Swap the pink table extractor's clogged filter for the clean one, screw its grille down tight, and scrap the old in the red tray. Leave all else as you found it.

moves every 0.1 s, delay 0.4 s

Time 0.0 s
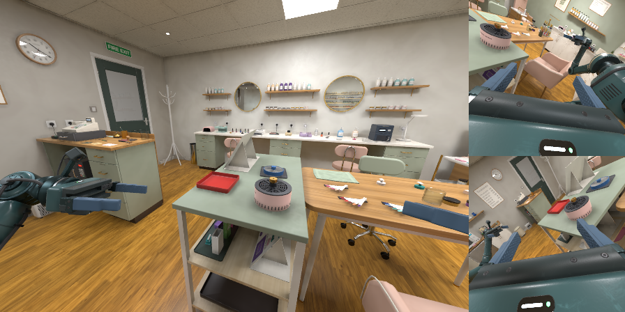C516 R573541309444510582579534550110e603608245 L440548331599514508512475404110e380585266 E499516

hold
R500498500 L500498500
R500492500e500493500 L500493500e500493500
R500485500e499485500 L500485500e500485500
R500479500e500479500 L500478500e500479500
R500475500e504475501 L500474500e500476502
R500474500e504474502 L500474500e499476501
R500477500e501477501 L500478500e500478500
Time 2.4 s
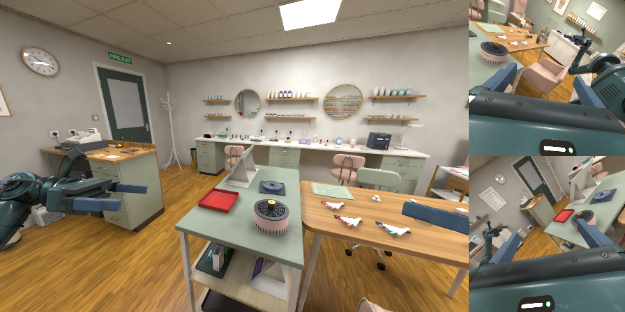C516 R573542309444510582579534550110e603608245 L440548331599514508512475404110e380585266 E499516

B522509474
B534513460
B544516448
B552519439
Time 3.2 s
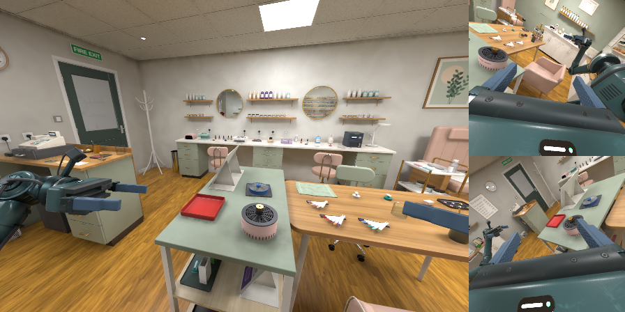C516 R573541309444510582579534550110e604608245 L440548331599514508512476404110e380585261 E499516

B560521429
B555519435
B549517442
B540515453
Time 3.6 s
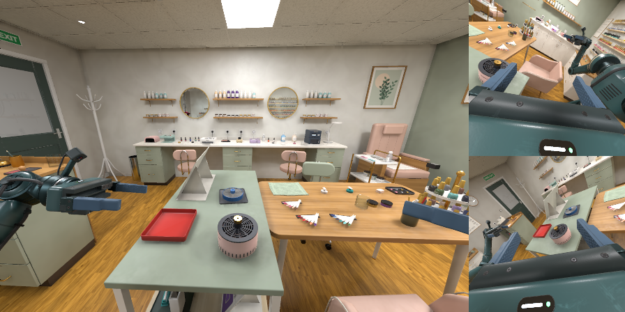C516 R573541309444510582579534550110e603608245 L440548331599514508512475404110e380585266 E499516

B529512464
B518507477
hold
hold
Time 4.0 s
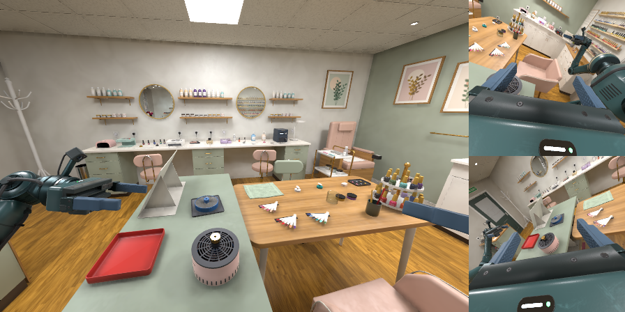C516 R573541309444510582579534550110e604608244 L440548331599514508511475404110e380585262 E499516

hold
hold
hold
hold
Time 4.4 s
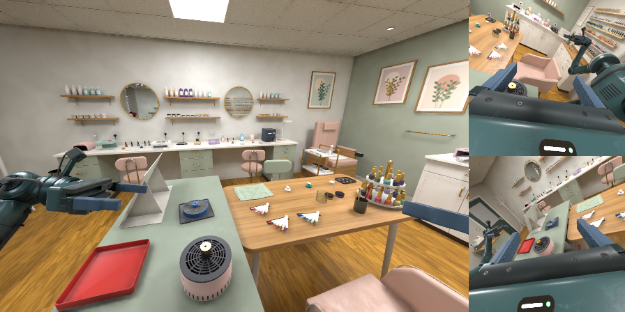C516 R573541309444510582579534550110e603608245 L440548331599514508511475404110e380585266 E499516

hold
R500504509499501498460 L503504502502500504460
R500508520497502496460 L508508504505501509460
R500512534495504494460 L513513507508502514461
R499515544494505492461 L516517509510503519500
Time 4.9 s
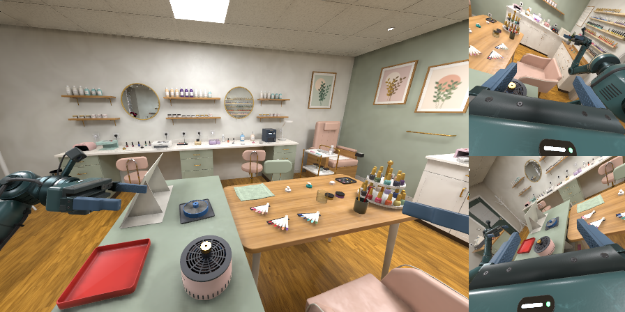C516 R573541309444510582579534550110e603608245 L440548331599514508512475404110e380585267 E499516

R494518549494505491500 L518519510511505522500
R488519550494505491500e513481518 L518520510511506523500
R480521545494505492500e508483523 L518521511511507523500
R472523539494504492500e503485526 L518521511510508523500
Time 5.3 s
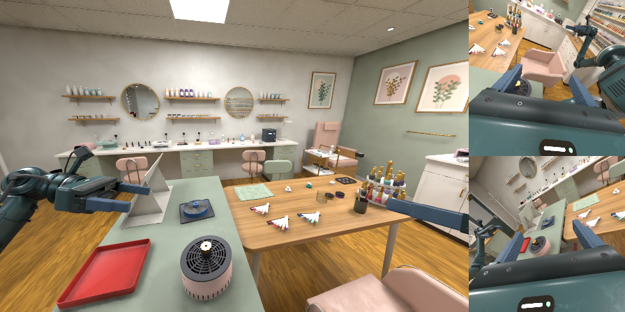C516 R573544317447516583582532547091e606605246 L443551333596525508513483402087e381583269 E499516

R465526531494504492500e497489528 L518520510510509523500
R461528524493505491500e489494531 L517520510509509523500
R458529517493505491500e482499533 L517521510508511523500
R456530512493504491500 L517522511508512522500e518482522
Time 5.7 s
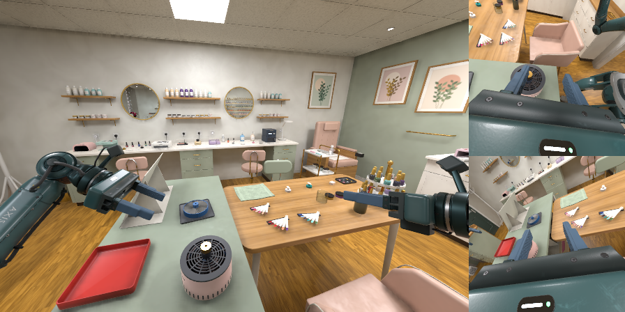C516 R566553340456532584589524538061e612595256 L451561337582557506504505400066e386575281 E499516

R457533506492504490500 L517522511507513522500e517480520
R459534500491504490500 L516522510506514522500e518478519
R464532494492504490500 L517524510505515522500e521478519
R472528492492504491500 L517526511505515521500e523479518
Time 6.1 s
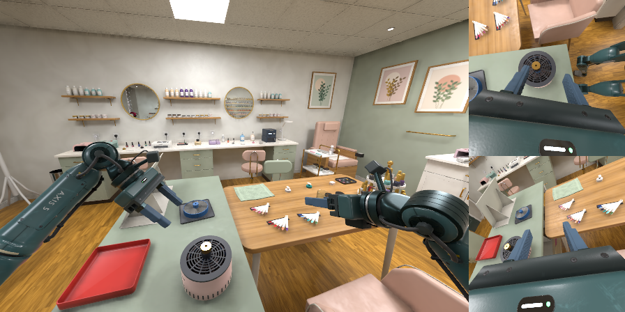C516 R552564349465544583594517531061e608594266 L458568341562578505488515402066e392571288 E499516

R481520496494503493500e485499514 L518528511504517520500e527482517
R488512501496502496500e493495510 L518530511503518519500e531489516
R494506502498501498500 L517532510501518516500
R498502500 L514531509501516512500
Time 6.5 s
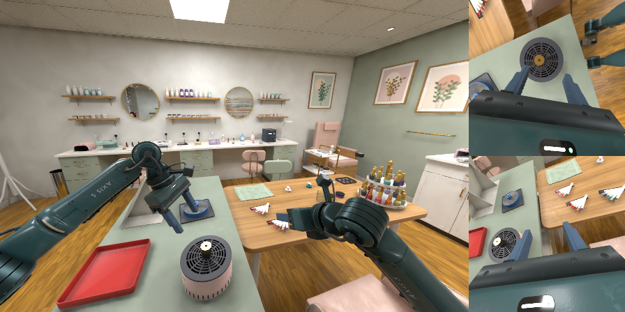C516 R534579348479559578597504523061e594596280 L466579346532595502459515410066e402560299 E499516

L510524507501513508500
L507516504500509505500
L504508502
hold
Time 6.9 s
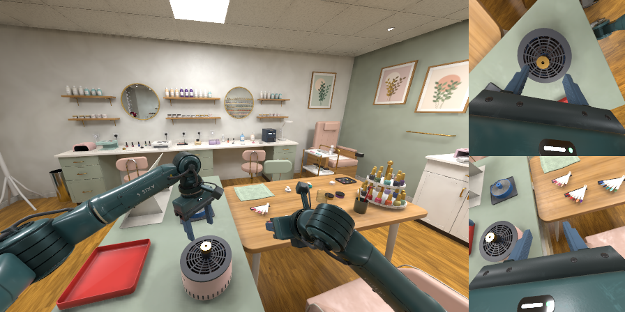C516 R529584348484564576598500521061e592595282 L473593351507600500435504424066e415558305 E499516

hold
hold
hold
L499505500500510500500
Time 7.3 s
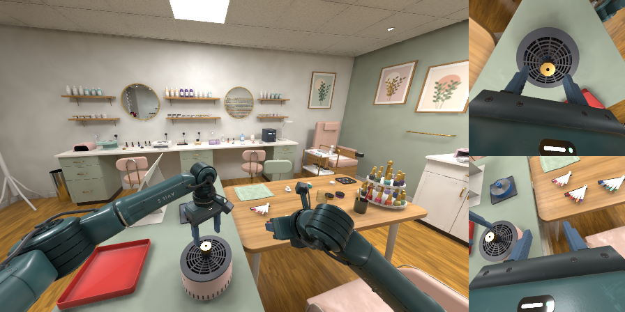C516 R529584348484564575598500521061e592595282 L476598352500600500427500432066e419558306 E499516

L497510501500522500500
L496516501501536500500
L495519501501545500478
L496520501500547501500
L498518501500544501500
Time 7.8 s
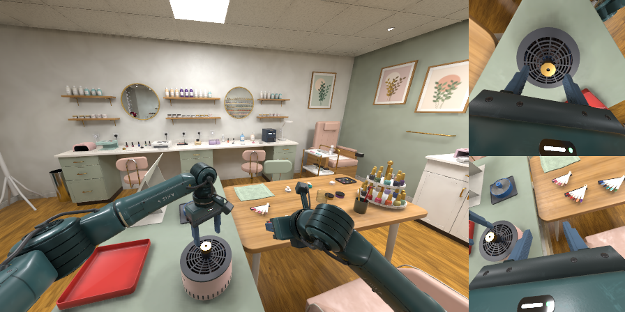C516 R529584348484564575598500521061e592595282 L475600352500600500421500439066e418559305 E499516

L500514500500534500500
L499509500500523500460
L500504500500512500460
L500501500500504500465
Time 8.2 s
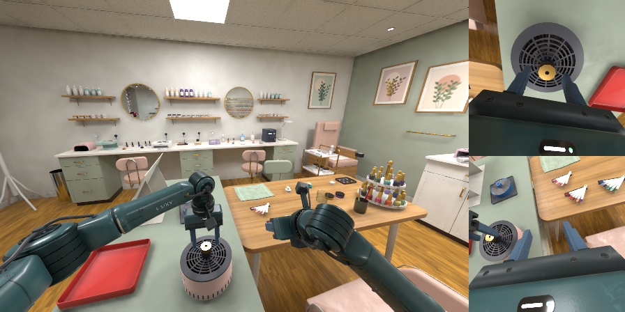C516 R529584348484564575598500521061e592595282 L474607353500600500401500490056e417560305 E499516

hold
hold
hold
L500501500500490500500
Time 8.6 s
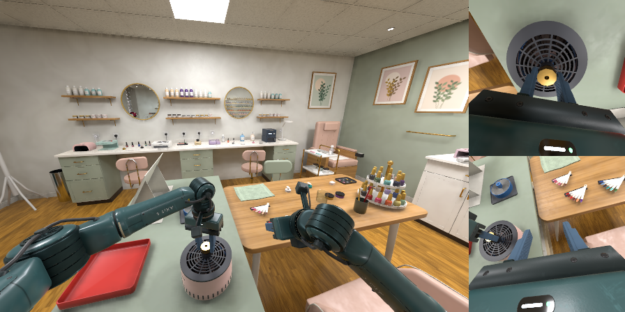C516 R529584348484564576598500521061e592595282 L474611353500600500404500526034e417561305 E499516

L500501500500478500500
L500501500500462500500
L500501500500450500500
L500501500500444500500
L500501500500442499500
